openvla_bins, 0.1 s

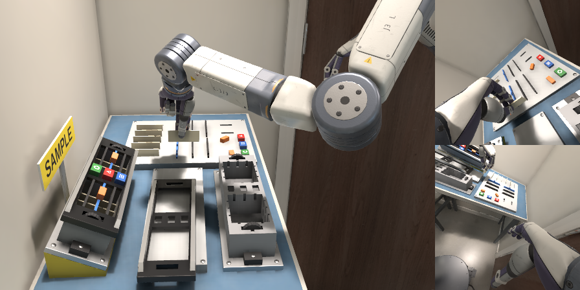R 357 -165 1110, 9 96 26, -97 2 24, 96, tips 15 -12 123, 21 106 124, 4 106 125, -13 107 122, -28 104 102. L -81 -33 953, -10 89 45, 5 46 -89, 0, tips 15 -40 124, 23 -53 125, 6 -53 125, -10 -43 56, -22 -42 51. Base. Camera 470, 1 -90 -44

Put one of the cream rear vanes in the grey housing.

128 128 128 128 128 128 255 128 128 128 128 128 128 128 128 128 128 128 128 128 128 128 136 135 113 129 128 128 0 128 128 128 128 128 128 128 128 128 128 128 128 128 128 128 128 128 128
